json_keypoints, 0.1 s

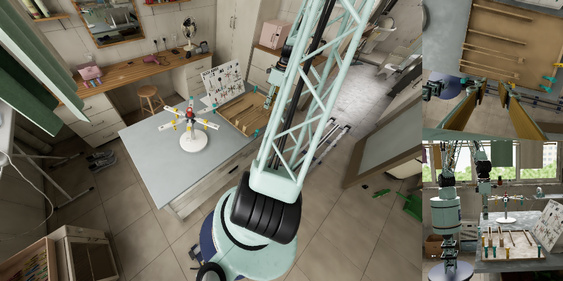R 407 -636 1038, 0 3 -100, 10 -99 -3, 36. Base. Camera 38 163 1643, 48 -38 -79, -62 -78 0
{"arm": {"points": [407.0, -639.6, 1157.5, 404.3, -608.2, 1038.4, 409.8, -663.8, 1036.7]}, "base": [0.0, 0.0, 0.000]}

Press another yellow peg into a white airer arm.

{"arm": {"points": [396.1, -693.3, 1127.5, 391.0, -666.0, 1007.5, 400.4, -721.0, 1007.6]}, "base": [0.0, 0.1, 0.000]}
